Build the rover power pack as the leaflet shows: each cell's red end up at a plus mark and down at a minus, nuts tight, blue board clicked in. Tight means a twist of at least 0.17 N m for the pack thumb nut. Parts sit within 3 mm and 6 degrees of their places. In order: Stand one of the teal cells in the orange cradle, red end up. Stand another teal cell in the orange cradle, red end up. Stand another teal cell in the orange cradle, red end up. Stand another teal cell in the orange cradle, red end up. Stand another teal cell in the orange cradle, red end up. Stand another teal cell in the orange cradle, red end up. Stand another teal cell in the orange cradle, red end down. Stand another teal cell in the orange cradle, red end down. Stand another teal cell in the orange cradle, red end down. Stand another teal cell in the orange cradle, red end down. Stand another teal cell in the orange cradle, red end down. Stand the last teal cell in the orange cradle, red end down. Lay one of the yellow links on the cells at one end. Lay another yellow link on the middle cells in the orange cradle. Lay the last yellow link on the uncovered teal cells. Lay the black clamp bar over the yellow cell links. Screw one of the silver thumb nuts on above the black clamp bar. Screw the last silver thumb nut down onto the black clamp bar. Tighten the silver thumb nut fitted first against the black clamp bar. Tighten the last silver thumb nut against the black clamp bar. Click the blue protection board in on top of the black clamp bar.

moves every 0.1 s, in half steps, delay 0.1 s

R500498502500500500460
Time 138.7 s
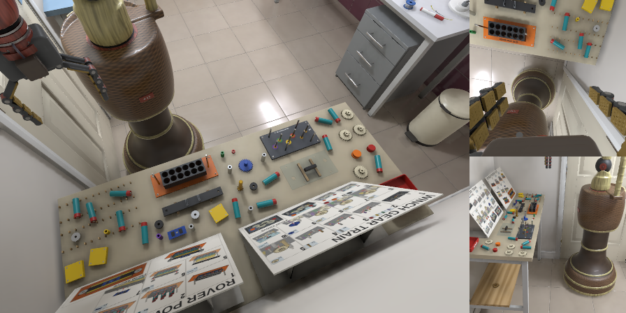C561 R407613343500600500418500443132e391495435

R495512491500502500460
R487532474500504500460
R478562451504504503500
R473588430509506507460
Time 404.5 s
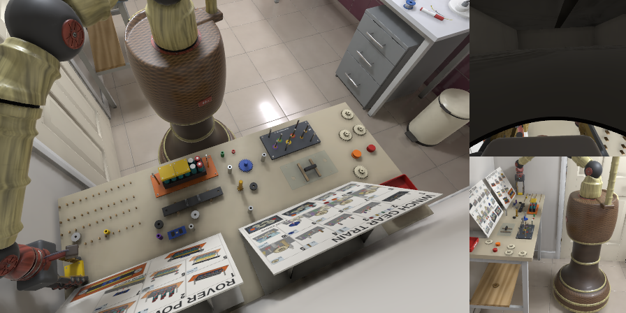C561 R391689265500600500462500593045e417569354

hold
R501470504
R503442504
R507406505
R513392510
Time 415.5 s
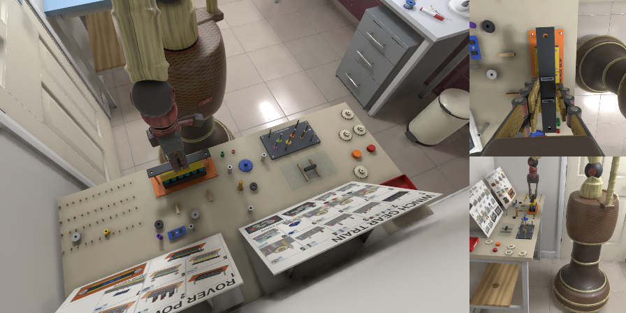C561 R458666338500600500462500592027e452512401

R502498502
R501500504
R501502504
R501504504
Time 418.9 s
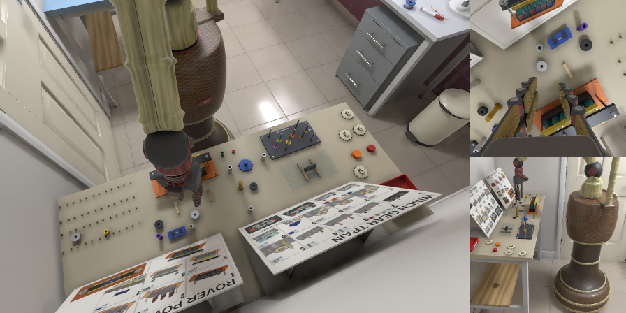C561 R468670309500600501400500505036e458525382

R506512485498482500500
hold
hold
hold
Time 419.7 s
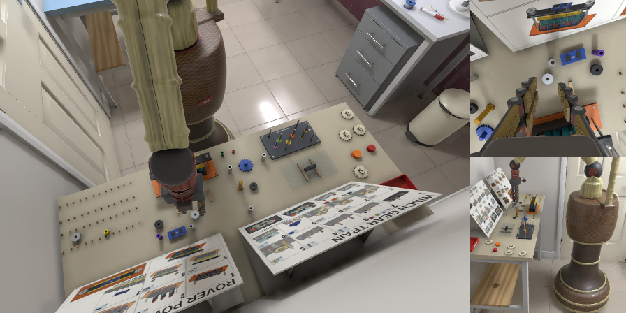C561 R470674304500600500401500487036e459529378

R500496502
hold
hold
R501528504
R501560504
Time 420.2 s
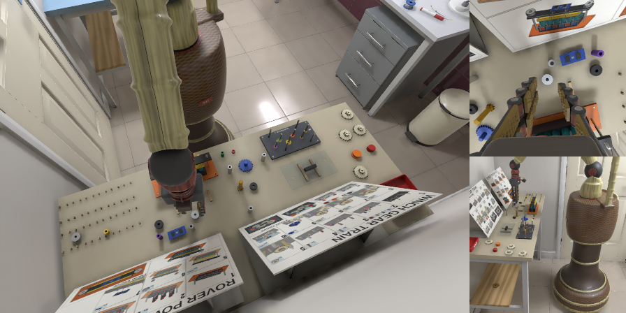C561 R469674303500600500401500487036e459531377

R501576504
R500564500
R499536504
R499510506
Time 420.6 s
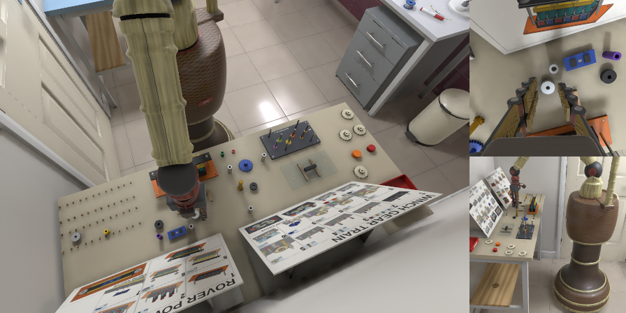C561 R470687303500600501401500487036e460538372

hold
R501496504498500500464
Re502504486
hold
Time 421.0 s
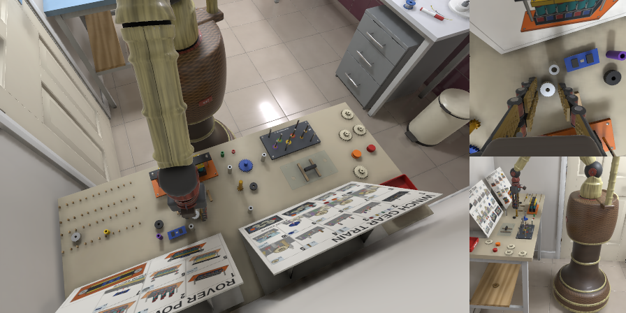C561 R470689304500600500401500487036e460539372

R500496500
hold
hold
hold
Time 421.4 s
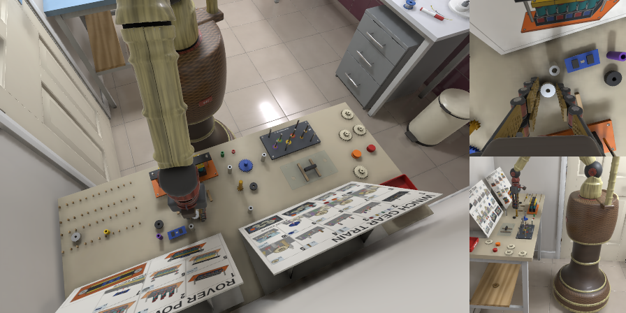C561 R470689304500600500401500487024e460538371

hold
hold
hold
hold
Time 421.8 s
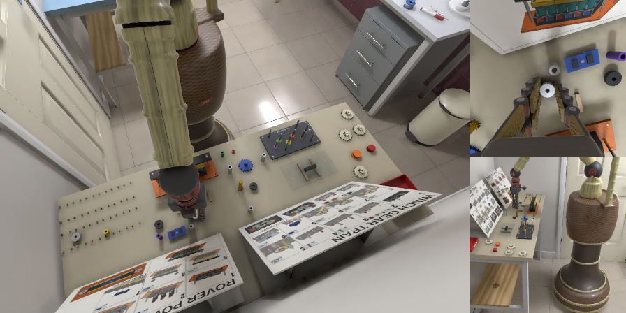C561 R470689304500600500401500487023e460538371

hold
hold
hold
R499494504
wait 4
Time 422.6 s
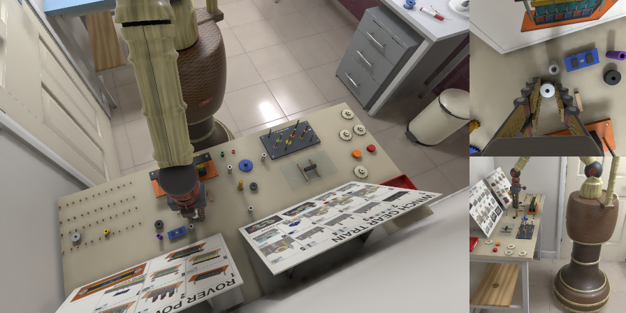C561 R469689304500600500401500487023e460538371

R502470502
R501438504500498500500
R500402502500486500500
R499390506502468500500
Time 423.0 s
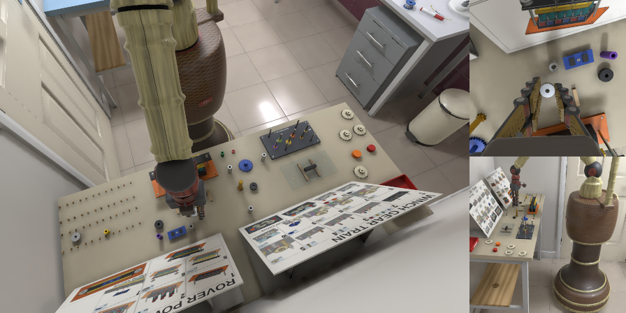C561 R470681304500600499401500486023e459534374

R502394512502436500500
R504418529502406500500
R508448543502390500500
R511472558502388500500
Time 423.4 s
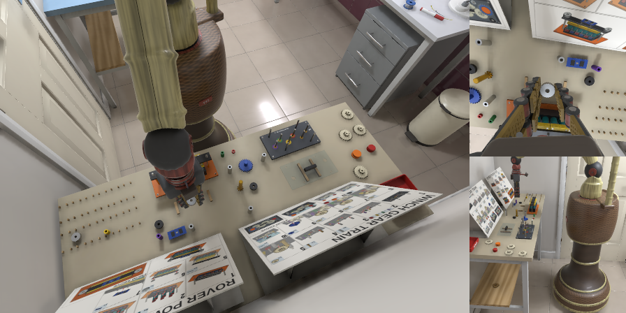C561 R470662307500600499421500439023e458522384

R512490564500388502500
R512496562500388500500
R510498562502388500500
R508498560502388500500
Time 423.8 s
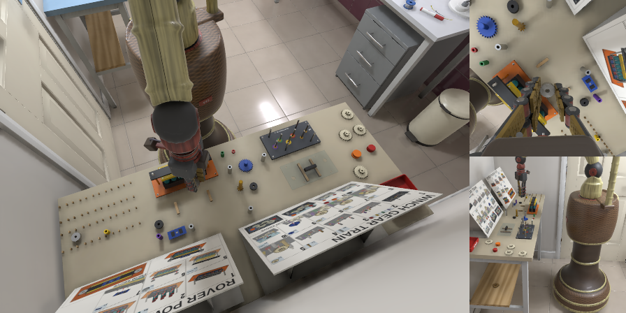C561 R472660320500600500490500401023e459516392

R510498560500388500500
R510498562500388500500
R512498562500388500500
R512498566502388500500
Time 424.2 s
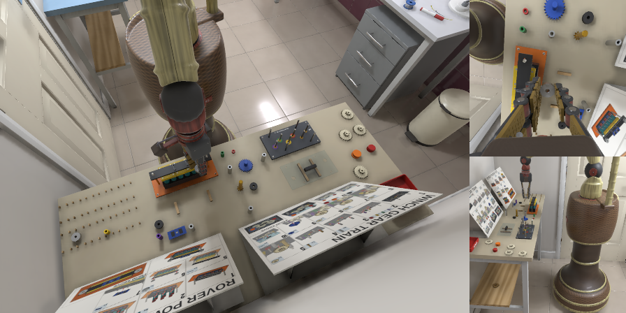C561 R475660333500600499572499431023e459511401

R511500570502392500500
R511502572500400500500
R509512558500426500500
R507520541502454500500
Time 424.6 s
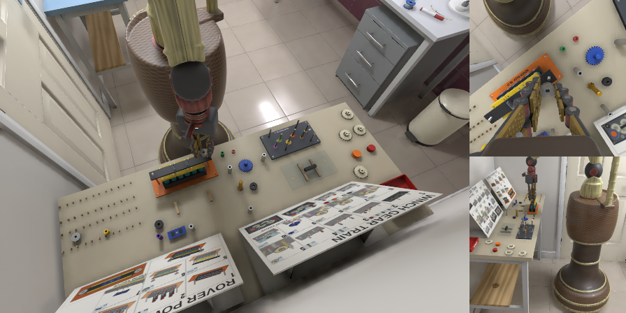C561 R477662347500600499600500492023e460508409

R504516519502478498500
hold
R498498502500500500500
hold
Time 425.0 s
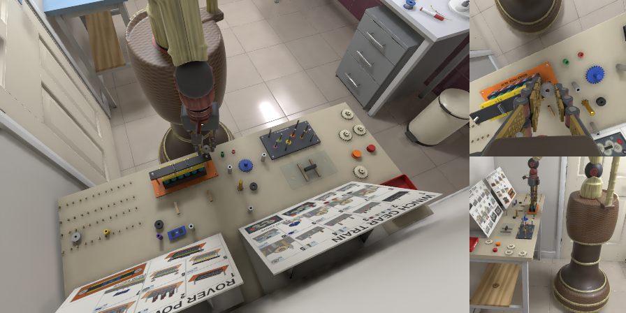C561 R478664349500600500600500502023e461509408

hold
hold
R501498496
R499498492
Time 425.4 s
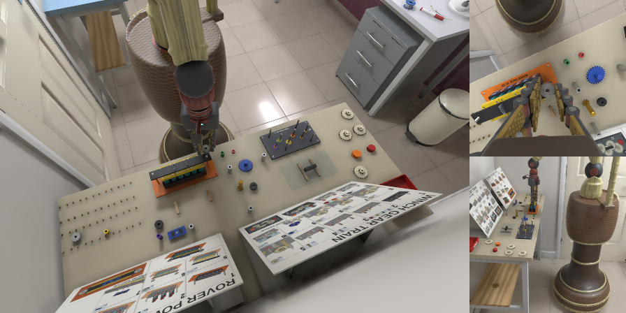C561 R478664349500600500600500502023e461509408

R499496490
R499496490
R499496490
hold
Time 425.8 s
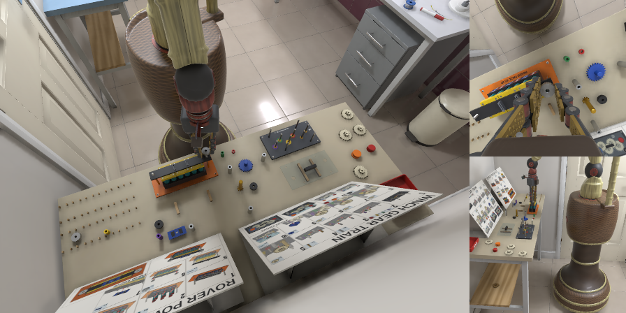C561 R478664347500600500600500502023e461510406

R500500500
R500506502
R500508502
R500508502
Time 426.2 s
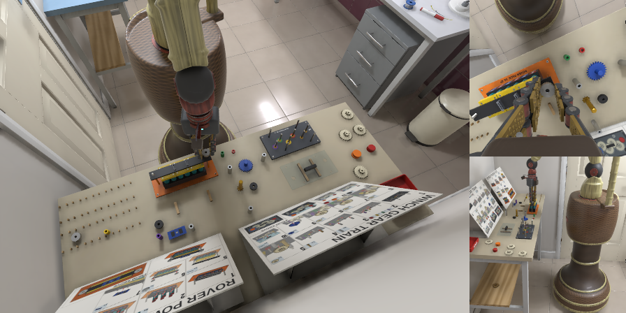C561 R478665346500600500600500502023e461510406

R500508502
R498508502
R498506502
hold
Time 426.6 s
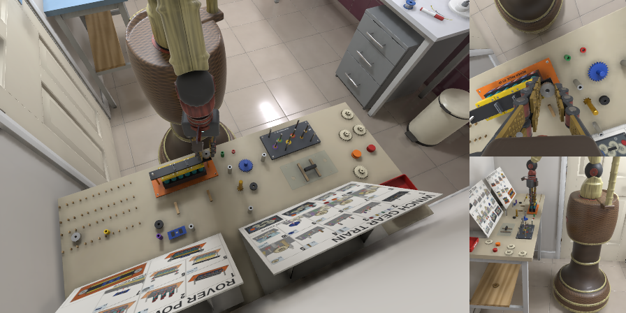C561 R478668346500600500600500502023e462512404

R500496502
hold
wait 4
R499496504500546500500
R499498504500592500500
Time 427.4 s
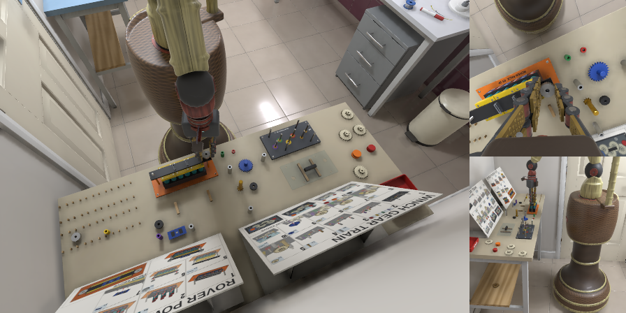C561 R478668346500600500600500500023e462512404

R499498504500614500500
R497498504500614500500
R497498504500614500500
R497498504500616500500
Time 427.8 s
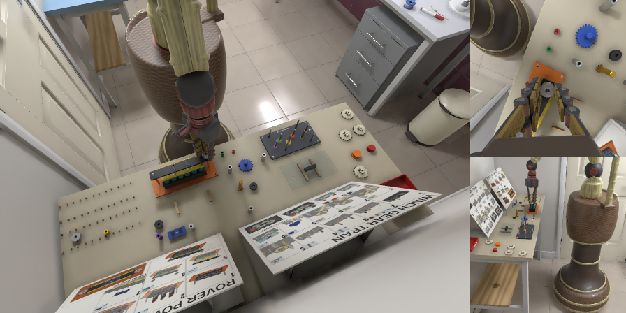C561 R478668346500600500569500428023e462512404

R497498506500616500500
R497498506500616500500
R497498506500616500500
R497498506500616500500
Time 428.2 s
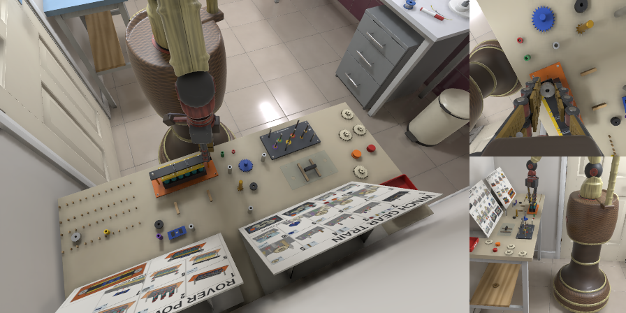C561 R478668346500600500493500400023e462512404

R497498506500614500500
R499498508500614500500
R499498508500616500500
R499498508500616498500
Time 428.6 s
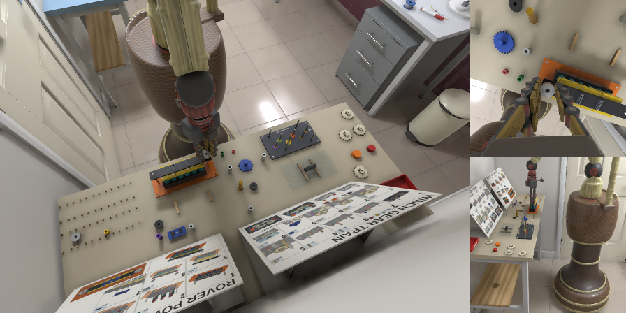C561 R478668346500600499422499438023e461512404

R499498508502614498500
R501498508502614498500
R501498506502616500500
R501498506502616500500
